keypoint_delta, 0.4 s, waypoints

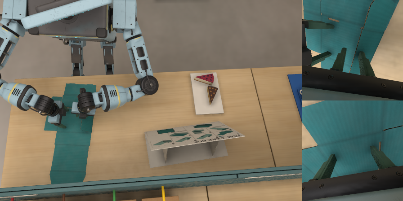R -397 1334 424, 21 98 -1, 3 0 100, 85. L -301 1291 430, -30 96 0, 95 30 -3, 31. Base. Camera 2090, 5 93 37, 100 -5 0

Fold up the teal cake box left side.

R500509501500500503500501494 L504517499468494502480487502 B500500500
